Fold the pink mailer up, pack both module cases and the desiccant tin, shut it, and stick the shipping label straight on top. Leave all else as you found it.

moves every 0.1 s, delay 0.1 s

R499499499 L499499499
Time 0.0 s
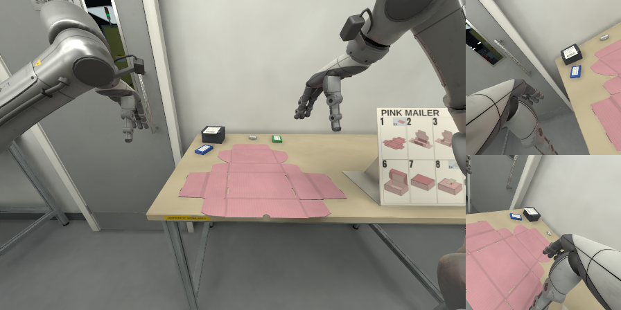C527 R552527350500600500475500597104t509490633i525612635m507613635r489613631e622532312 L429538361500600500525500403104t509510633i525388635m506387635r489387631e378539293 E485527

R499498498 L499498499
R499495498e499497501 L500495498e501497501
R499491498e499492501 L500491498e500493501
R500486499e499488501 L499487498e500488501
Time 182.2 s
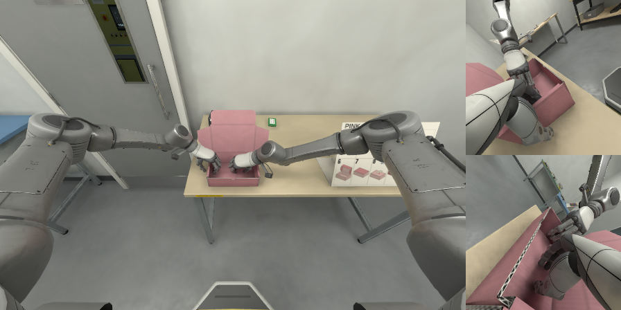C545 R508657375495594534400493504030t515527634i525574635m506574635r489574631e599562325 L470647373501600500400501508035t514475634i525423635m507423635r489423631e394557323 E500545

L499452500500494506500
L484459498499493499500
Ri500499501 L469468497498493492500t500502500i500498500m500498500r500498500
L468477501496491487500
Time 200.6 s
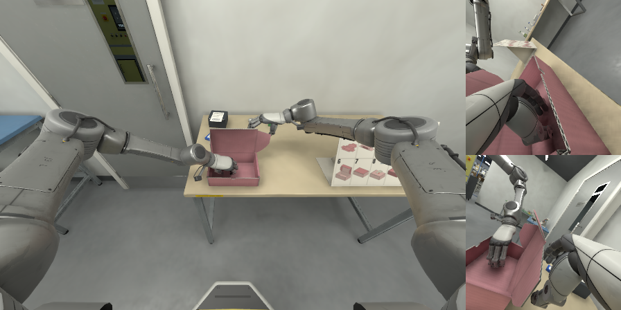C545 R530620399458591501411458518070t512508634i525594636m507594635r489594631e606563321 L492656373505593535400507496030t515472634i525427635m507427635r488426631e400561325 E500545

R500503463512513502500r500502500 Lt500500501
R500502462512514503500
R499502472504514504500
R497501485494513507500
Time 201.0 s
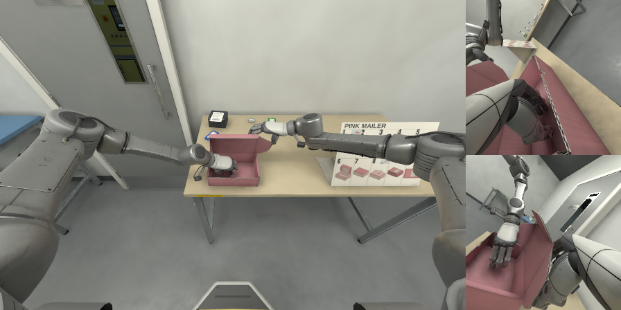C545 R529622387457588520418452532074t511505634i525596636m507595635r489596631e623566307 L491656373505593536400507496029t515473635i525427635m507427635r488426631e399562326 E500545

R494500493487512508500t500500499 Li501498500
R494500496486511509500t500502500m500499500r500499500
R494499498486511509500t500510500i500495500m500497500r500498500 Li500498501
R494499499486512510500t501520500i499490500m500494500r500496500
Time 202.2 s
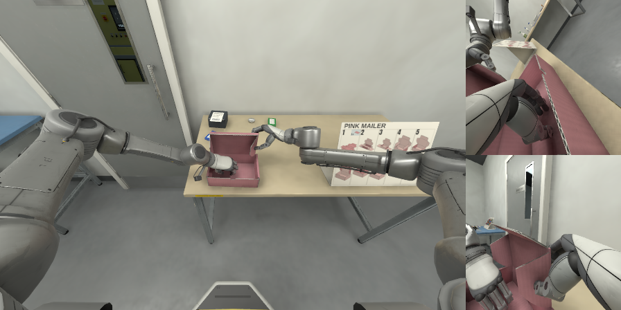C545 R523620387430571498463465586030t515529633i524575635m507576634r489576631e625573304 L491656373505593535400507496029t515472635i525427635m507427635r488426631e400562326 E500545

R492497505491507507500t499514497i500495499m500498500
R493498506492506507500t499513496i500495498m500498499 Lt500501500
R493498506494503507500t499516496i500490498m500493499r500498500
R494499506496499507500t499512496i500490498m500493499r500494500
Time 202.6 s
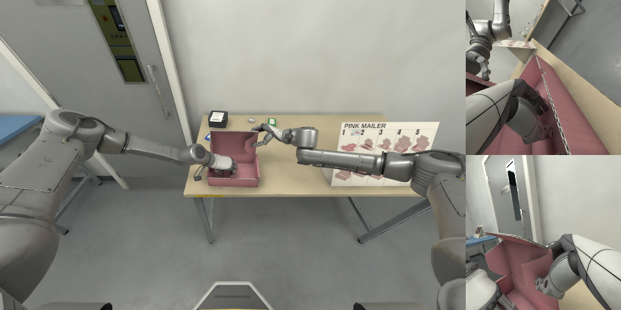C545 R521619389423564496471471591015t517539631i524569633m506571633r489575631e623576305 L492656373505593535400507496029t515472634i525427635m507427635r488426631e400562326 E500545

R495499506494499506500t498510497r500494500 Lt500501500
R496499505491500505500t497509498i500494500m500496500r500494500
R497500504486503503500t497509498m500497500r500496500
R497500502483504501500t497510497i499495499m500496500r500496500
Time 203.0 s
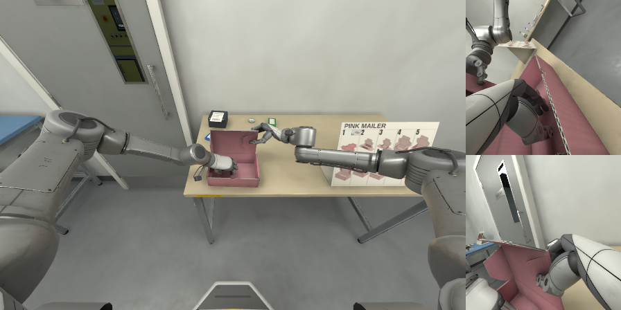C545 R520619391419558489473480594008t517541631i524565634m506566633r489568631e621573308 L491656373505593535400507496030t515473634i524427635m507427635r488426631e399562326 E500545

R497500502481505499500t497511496i499493498m500496499r500496500
R497501502481506499500t497511497i499492498
R497501502486505499500t497510497m500498500r500497500
Rt496511496m500498500 Li501495500
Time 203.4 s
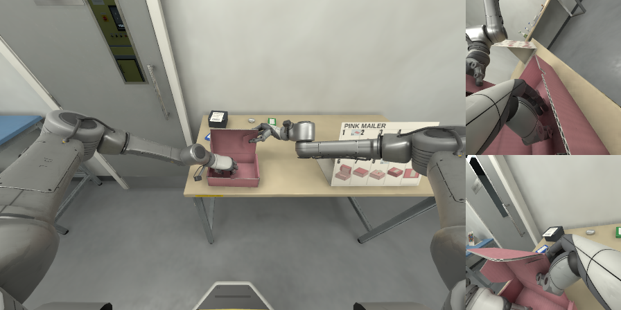C545 R520619392418554482481504598004t517542631i524563634m507563633r489564631e618560313 L492656373505593535400507496030t515472634i524427635m507427635r488426631e400562326 E500545

R497500500498500499500t496512496i500493498m500497500r500498500
Rt496512495m500496499r500498500 Li501496501
Rt496513495i499493498 Li501495501
R497501499t496513495i499493498 Lt500497500i500499501m500501500
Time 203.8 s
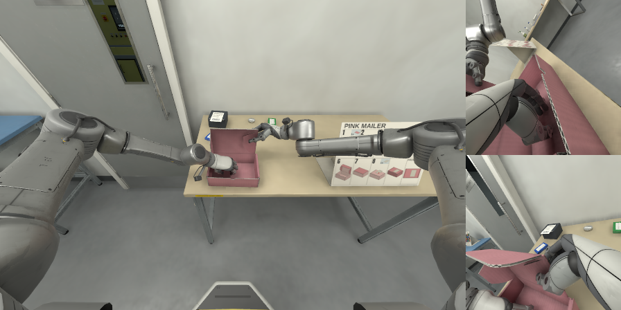C545 R520619392418554481481506598004t517542632i525562634m507562633r489561631e618559313 L491656373505593535400507496029t515472634i525426635m507428635r488426631e400561326 E500545

Rt495513495r500499500 Lt500492498i500503499m500502499
Rt495514495i499492498m499496499 Lt501489498i500504499m500503499
Rt495514495 Lt501490498
Rt495514495m500495498r500499500 Lt500491499
Rt494515495r500498500 Lt500497499i500503500m500499500
R497500498504498499500t494515495m500495498 Lt499501501i500501501
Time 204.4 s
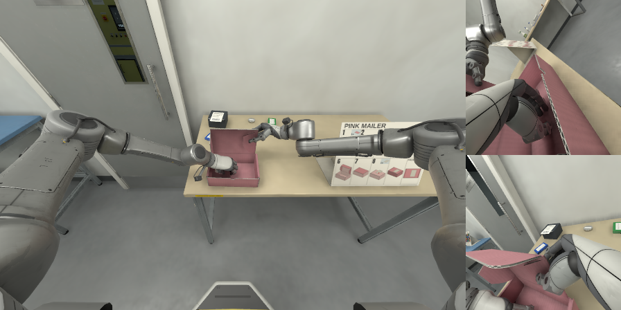C545 R520619392418554481481506598004t517542632i525562634m506561634r489560632e618559313 L491657373505593535400507496021t516465633i524427634m507430634r488426631e400562325 E500545

R498500496510497499500t495513495i499493498r500499500 Lt499503501i500500501m500498501
R499500495514496500500t497506498i499497499m500498499 Lt499504501
R500499495515495500500t500500499i500499500m501500500r500501500
R500499495515495500500i500499500m500501500 Lt499505501m500499500
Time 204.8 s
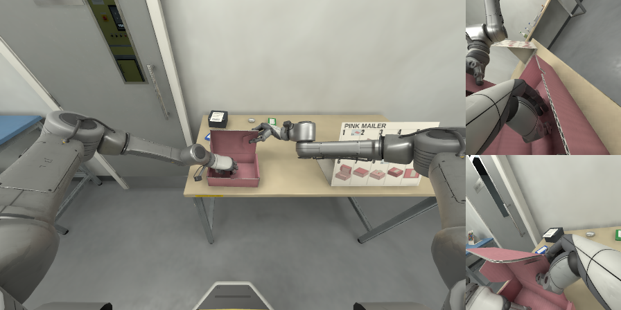C545 R520619390419557485477492597004t517541633i525563635m507561634r489559632e621567309 L492657373506593535400508496022t516465633i524428635m507428635r488426631e399562325 E500545

R501499496514495500500t500501500
R502498496511495499500t500501500i500499499r500501500 Li501499501
R503498497508495498500m500501500r500501500 Lt499506501
R504498498503494496500t500498499i500501498m500504500r500505500
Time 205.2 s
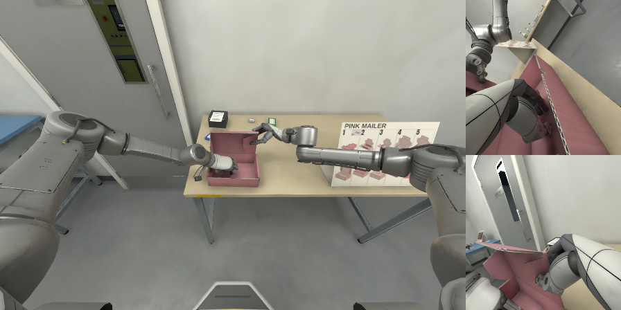C545 R521618389421561490469475592009t517538633i525566635m507562634r489561632e623572306 L492657373506593535400508496022t516466633i524428635m507427635r488426631e399563325 E500545

R505499499499493494500t500500499i500499499m500502501r500503500
R508498502496492492500t500497500i499500499m500505501r500505500 Li501498501
R512498505494491492500t500497500i499499499r500504500 L496507499
R519496506495492493500t499493500i499503499m500507500r500509500 L495493497499500501500
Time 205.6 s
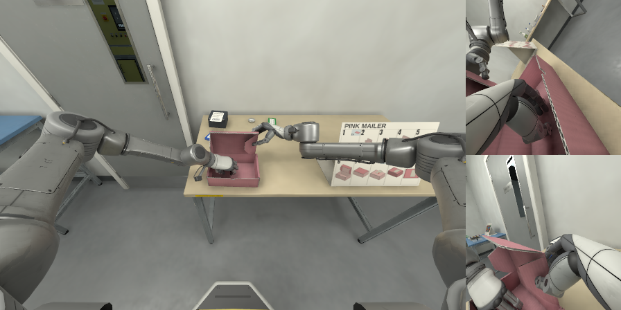C545 R525618389429567479457482589018t516534633i525569635m507567635r489566632e619559312 L492657373506593535400508496023t516467633i524428635m507427635r488426631e399563325 E500545

R525494505496495494500t498489501i499508500m500509501r500510500 L494472494
R530492501t498488501i500511501m500511501r500510500 L492454489500501501500t499503501
R532491497t498490501i500511501m500511501r500511500 L489447482
R529495491502503495500t499492500i501509501m500510500r500510500 L483453477498498499500
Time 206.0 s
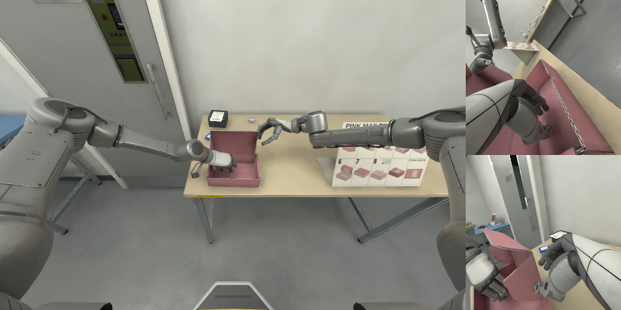C545 R535617389433570474453487587040t514522634i524579635m507578636r489578632e621550310 L489645369506594535400507497029t515472634i525426636m507427635r488426631e397546323 E500545

R523500486506506489500 L476462479496493496500
R518505482509508485500i500502500 L469475483494488495500
R517506481510508484500 L467487487493485494500
R518506481510508484500 L468494489492484494500t500503500i500497500m500496500r500497500
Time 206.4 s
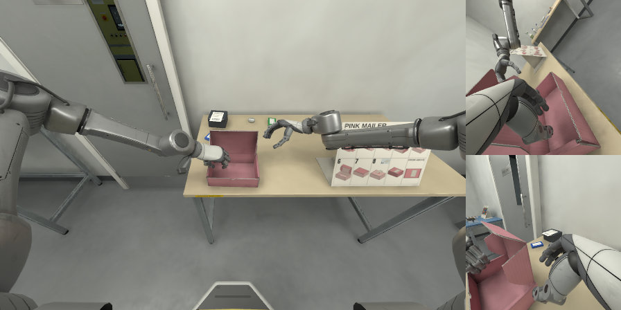C545 R545618385443581486459486590053t513516634i525585636m507586635r489586632e629544302 L480631362506595531402512485030t515472634i525426636m507427635r488426631e385536316 E500545

R518506481509509484500 L470497490493483494500
R518507481509509484500 L471496490493483494500
R518507481510508484500 L470496490493484493500t500499500i499500500m500501500r500501500e477500479
R518507481510508484500 L469497490493484493500t500502500i500498500m500498500r500498500e476500477
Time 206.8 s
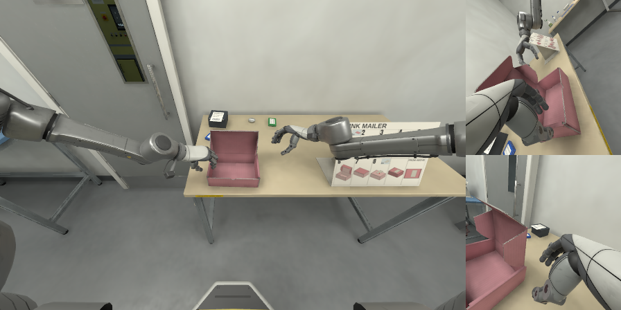C545 R555621378465593507468481593053t513516634i525585635m507586635r489586632e635540294 L466630357510597522411518458035t514475634i525424636m507423635r488423631e375535307 E500545

R517507481509508484500 L470497491493484494500i500498500m500498500e478501477
R517508482509508484500 L470497490493484494500e479501476
R518508482509508484500 L470497490494483494500e479500475
R513506486507506488500 L479498493496488496500
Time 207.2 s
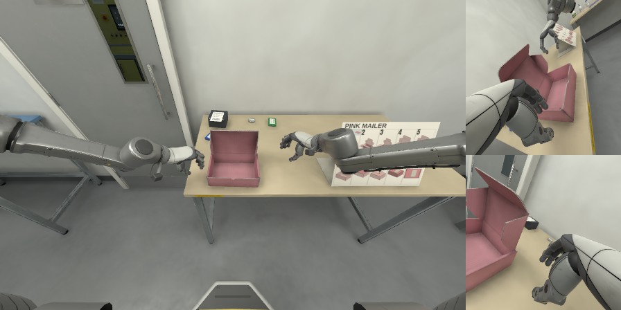C545 R562624372485597521473476593053t513516634i525585635m507586635r489586632e637538290 L456628354514598516423521440039t514477634i525422636m507421635r488421632e366534296 E500545

R505503493503503494500 L491498496
R501502498 L498500499499499500500
L501500500
hold
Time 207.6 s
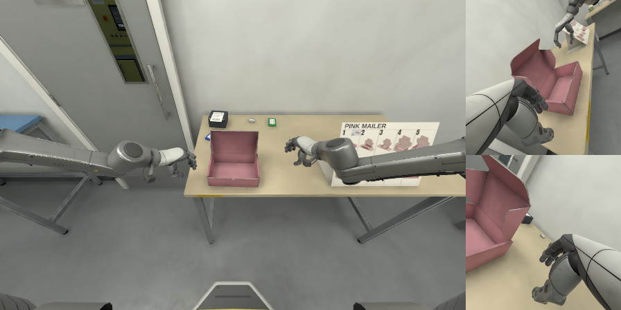C545 R565626370493597525475474593053t513516634i525585635m507586635r489586632e637538290 L452629353515598514429520433039t514477634i525422636m507421635r488421632e364534294 E500545

hold
hold
hold
R499499498 L499499499
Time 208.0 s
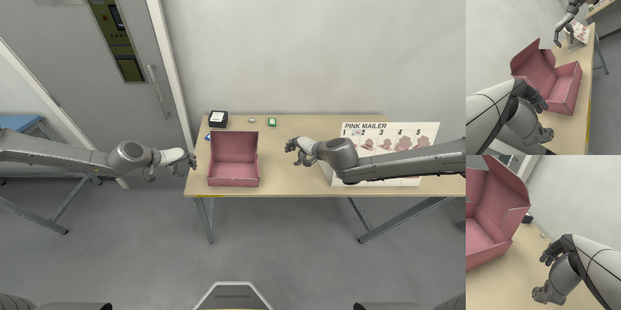C545 R565626370493597525475474593053t513516634i525585635m507586635r489586632e637538290 L452628353515598514429520433039t514477634i525422636m507421635r488421632e364534294 E500545

hold
hold
hold
B501500500
B506500500
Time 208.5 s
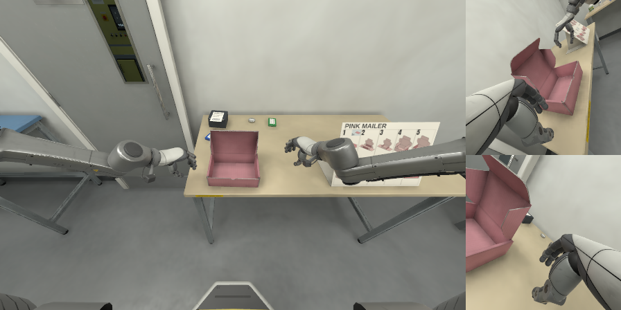C545 R565626370493597525475474593053t513516634i525585635m507586635r489586632e637538290 L452628353515598514429520433039t514477634i525422636m507421635r488421632e364534294 E500545

L500499499 B515500500
R500500501 B524500500
B533500501
B540500501
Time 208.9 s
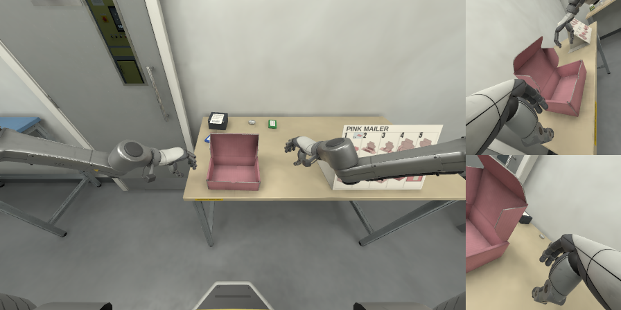C545 R565626371493597525475474593053t513516634i525585635m507586635r489586632e637538289 L452628354515598514429520433039t514477634i525422636m507421635r488421632e364534293 E500545

B547499501
B551499500
B554500500
B555500500
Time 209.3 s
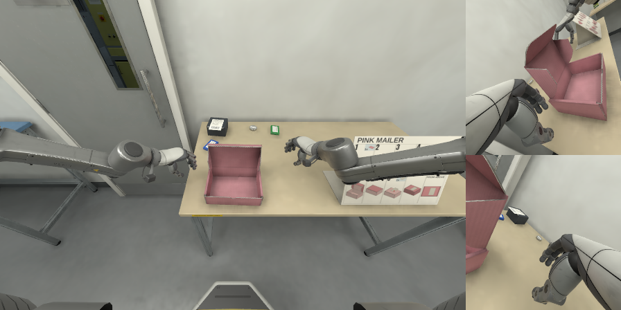C545 R565626370493597525475474593053t513516634i525585635m507586635r489586632e637538291 L451628353515598514429520433039t514477634i525422636m507421635r488421632e364534295 E500545

B554500501
B551500501
B547500501
B541499501
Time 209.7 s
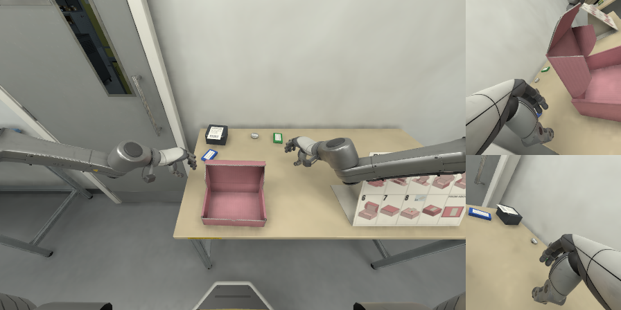C545 R565626369493597525475474593053t513516634i525585635m507586635r489586632e637538289 L452628352515598514429520433039t514477634i525422636m507421635r488421632e364534293 E500545

B534499500
B525500500
B516500500
hold
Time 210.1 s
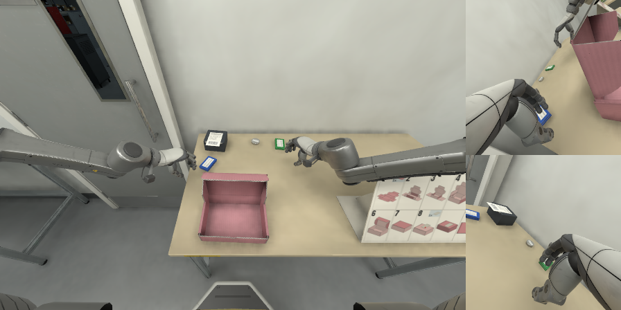C546 R565626369493597525475474593053t513516634i525585635m507586635r489586632e637538288 L452628352515598514429520433039t514477634i525422636m507421635r488421632e364534292 E500545

hold
hold
hold
hold
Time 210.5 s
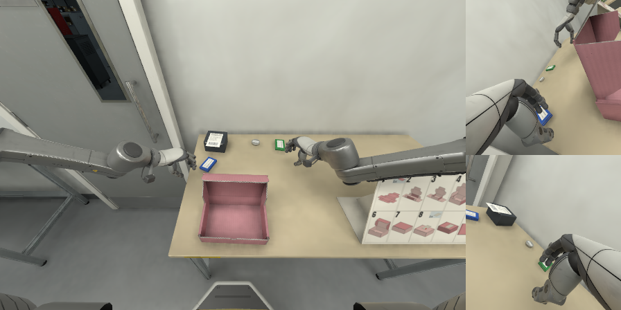C545 R565625370493597525475474593053t513516634i525585635m507586635r489586632e637538291 L452628353515598514429520433039t514477634i525422636m507421635r488421632e364534295 E500545

hold
hold
hold
R498499501 L501498499500499500500i500501500m500501500r500501500
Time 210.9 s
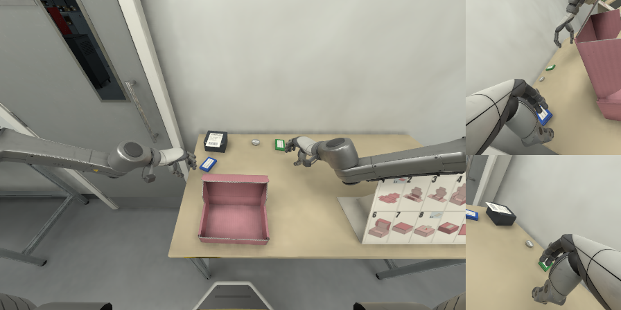C545 R565626370493597525475474593053t513516634i525585635m507586635r489586632e637538290 L452628353515598514429520433039t514477634i525422636m507421635r488421632e364534294 E500545

R489501519498503500500t500498500i500502500m500502500r500502500 L503494504499492500500t500503500i500497500m500497500r500497500
R479504540495505500500t500499500m500501500r500501500 L505489510498485500500
R473505552494507499500t499496500i500504500m500503500r500504500e456496551 L505486513498482500500
R472505553494507499500t500499500i500501500m500501500r500501500e451493549 L505486514498481500500m499500500r501500500e518481514
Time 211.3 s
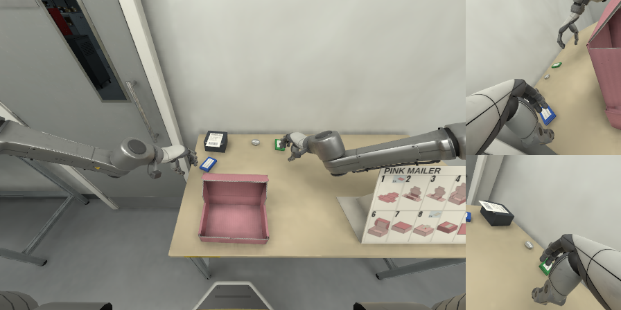C545 R557628386495598518482481596058t513514634i525588635m507588635r489589632e627538303 L453624357513598514443519420045t514479634i525419636m507418635r488418632e369527298 E500545

R471503551495507499500t499496500i500504500m500504500r500504500e447493546 L505486512498480500500t499503500i500497500m500497500r500497500e516487513
R472503550495507499500t500499500i500501500m500501500r500501500 L505486510498480500500e516490513
R472503551495508498500t499496500i500504500m500504500r500504500 L505485511499481500500e516491513
R473504551495508498500t500499500i500501500m500501500r500501500 L505487512498481501500m500500499e517495514
